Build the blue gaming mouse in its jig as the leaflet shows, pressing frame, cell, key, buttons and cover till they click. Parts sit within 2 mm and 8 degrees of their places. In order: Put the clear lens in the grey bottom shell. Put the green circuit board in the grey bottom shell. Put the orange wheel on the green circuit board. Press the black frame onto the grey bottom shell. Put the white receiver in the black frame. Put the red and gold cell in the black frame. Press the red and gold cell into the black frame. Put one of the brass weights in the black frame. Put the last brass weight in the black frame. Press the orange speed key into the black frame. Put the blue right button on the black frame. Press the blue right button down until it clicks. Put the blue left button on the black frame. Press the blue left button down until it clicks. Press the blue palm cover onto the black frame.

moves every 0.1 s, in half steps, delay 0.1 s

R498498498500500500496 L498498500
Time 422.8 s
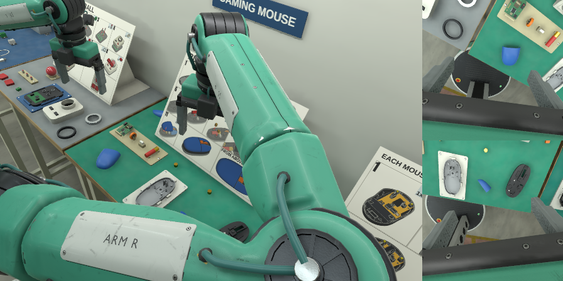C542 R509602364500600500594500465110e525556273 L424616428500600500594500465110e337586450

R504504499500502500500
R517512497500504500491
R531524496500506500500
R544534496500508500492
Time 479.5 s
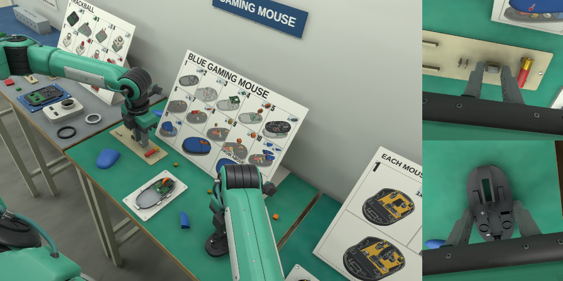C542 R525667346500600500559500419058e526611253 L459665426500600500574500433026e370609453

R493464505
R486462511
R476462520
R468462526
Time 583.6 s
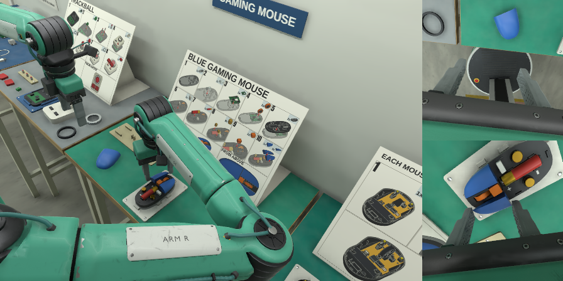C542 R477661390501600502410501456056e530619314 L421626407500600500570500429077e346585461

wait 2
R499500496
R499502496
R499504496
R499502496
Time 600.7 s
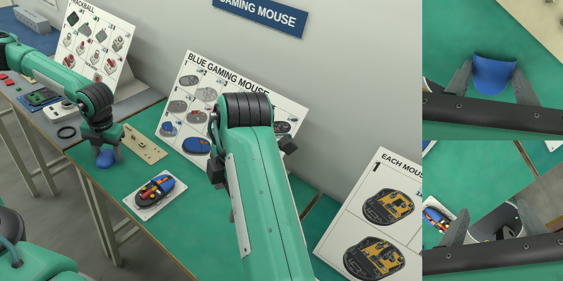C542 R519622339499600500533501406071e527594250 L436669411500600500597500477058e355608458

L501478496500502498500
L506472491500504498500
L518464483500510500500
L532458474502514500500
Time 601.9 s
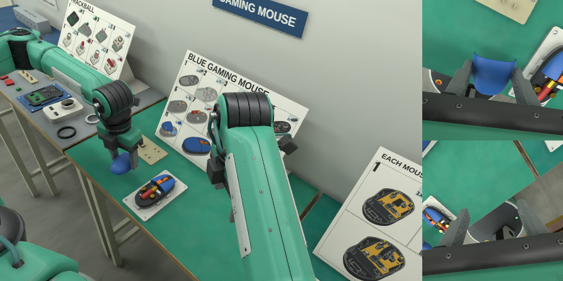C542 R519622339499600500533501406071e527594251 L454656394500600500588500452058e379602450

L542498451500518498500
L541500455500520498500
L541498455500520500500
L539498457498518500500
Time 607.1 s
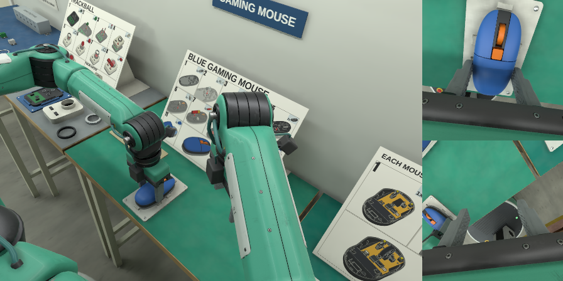C542 R519621339499600500533501406071e527594251 L474663376500600500575500434058e401604433

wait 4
L496510497
L496508497
L496504497
L496502497498500500515
L496502497498500500512
hold
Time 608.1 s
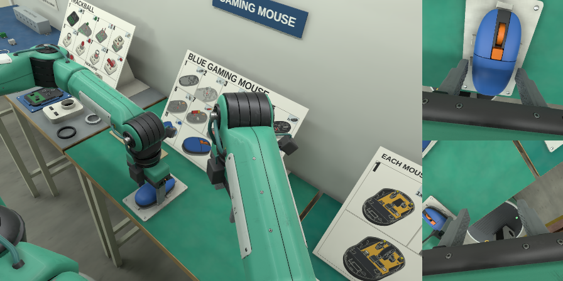C542 R519622339499600500533501406071e527594251 L474663375500600500575500434073e401604434

L496496499
L496496499500500500510
L498490500
L498482500500500500520
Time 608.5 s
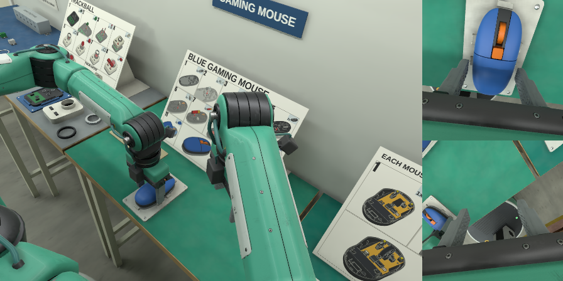C542 R519621339499600500533501406071e527594251 L473663375500600500575500434070e401605434

L498470502
L496458501500500500525
L495448505
L492442509
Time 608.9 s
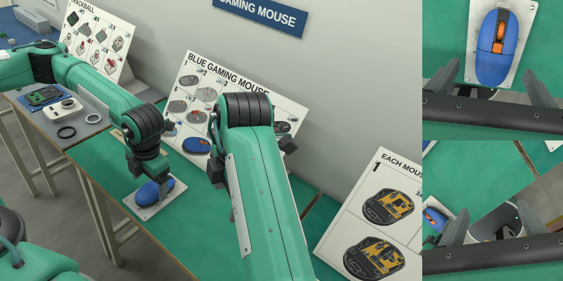C542 R519621339499600500533501406071e527594251 L473656376500600500575500434095e401602434

L487438512
L486434511
L483434513
L482438511
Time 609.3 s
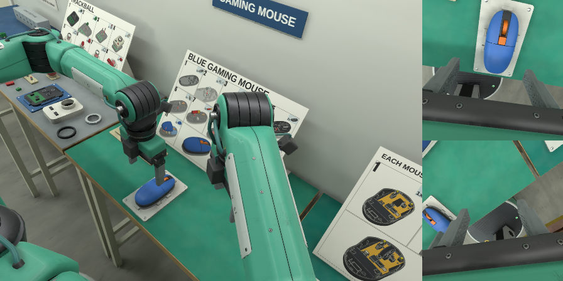C542 R519621339499600500533501406071e527594251 L471643378500600500575500434095e399595436

L484446511
L486456509
L489466506
L491476502
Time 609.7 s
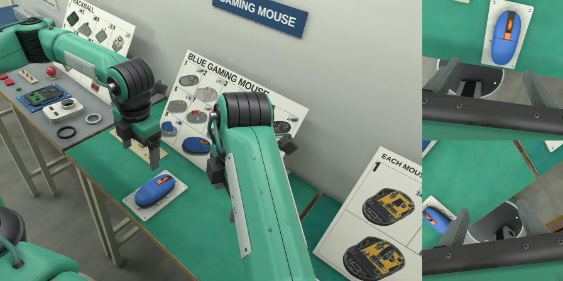C542 R519621339499600500533501406071e527594251 L468633380500600500575500434095e396589438

hold
hold
L498498500
hold
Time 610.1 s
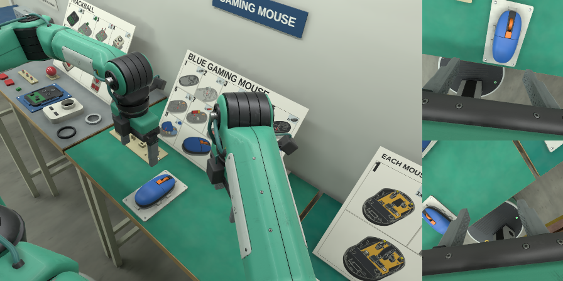C542 R519622339499600500533501406071e527594251 L468631381500600500575500434095e396587439

hold
L496498499
hold
hold
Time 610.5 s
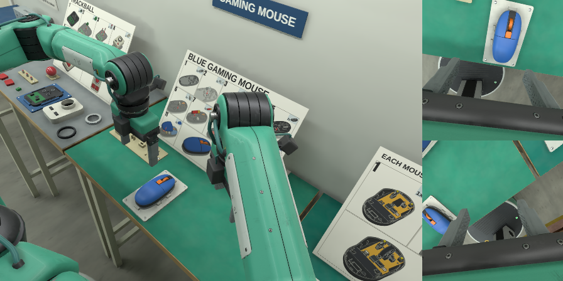C542 R519622339499600500533501406071e527594251 L468631381500600500575500434095e396587439

hold
hold
hold
hold
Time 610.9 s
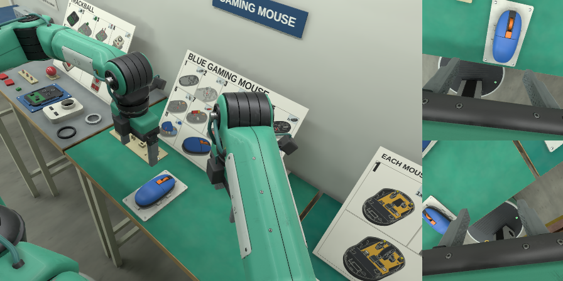C542 R519622339499600500533501406071e527594251 L468631381500600500575500434095e396587439

done
